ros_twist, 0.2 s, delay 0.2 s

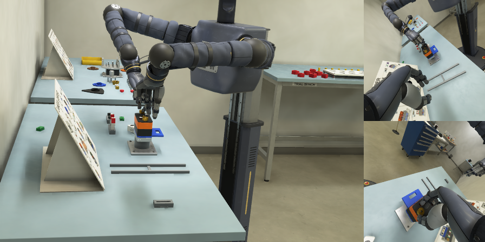R 394 -52 1006, 1 -1 -100, 1 100 -1, 25, tips 15 27 124, 24 67 125, 7 67 125, -10 41 65, -21 39 59. L 581 291 1088, 0 0 -100, 34 94 0, 26, tips 14 -26 124, 24 -67 125, 6 -67 125, -10 -40 66, -22 -39 60. Base. Camera 1465 1550 1490, -60 -76 -27, -79 60 8

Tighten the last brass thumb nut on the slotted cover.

right_twist: {linear: {x: -0.001, y: -0.002, z: 0.000}, angular: {x: -0.01, y: -0.03, z: 2.06}}
right_gripper: {position: 0.025}
right_thumb: {thumb_x: 0.000, thumb_y: 0.000, thumb_z: 0.000}
right_index: {index_x: 0.000, index_y: 0.000, index_z: 0.000}
right_middle: {middle_x: 0.000, middle_y: 0.000, middle_z: 0.000}
right_ring: {ring_x: 0.000, ring_y: 0.000, ring_z: 0.000}
right_little: {little_x: 0.000, little_y: 0.000, little_z: 0.000}
left_twist: {linear: {x: 0.000, y: 0.000, z: 0.000}, angular: {x: 0.00, y: 0.00, z: 0.00}}
left_gripper: {position: 0.026}
left_thumb: {thumb_x: 0.000, thumb_y: 0.000, thumb_z: 0.000}
left_index: {index_x: 0.000, index_y: 0.000, index_z: 0.000}
left_middle: {middle_x: 0.000, middle_y: 0.000, middle_z: 0.000}
left_ring: {ring_x: 0.000, ring_y: 0.000, ring_z: 0.000}
left_little: {little_x: 0.000, little_y: 0.000, little_z: 0.000}
cmd_vel: {linear: {x: 0.000, y: 0.000}, angular: {z: 0.00}}
